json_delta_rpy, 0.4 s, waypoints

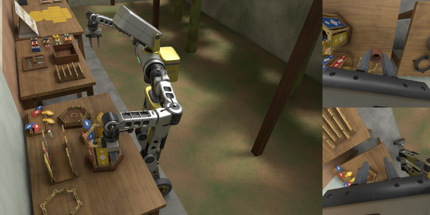R 344 -436 397, 0 0 -100, -100 9 0, 39. L 351 567 335, 0 0 -100, 2 100 0, 29. Base. Camera 394 1327 1233, -25 -74 -63, -96 28 5

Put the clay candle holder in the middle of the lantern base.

{"right": {"position": {"x": 0.3, "y": -0.1, "z": -0.2}}, "left": {"position": {"x": 0.4, "y": -0.1, "z": 0.1}, "grip": 0.01}, "base": {"forward": -0.1, "left": 0.0, "turn_left": -2.2}}
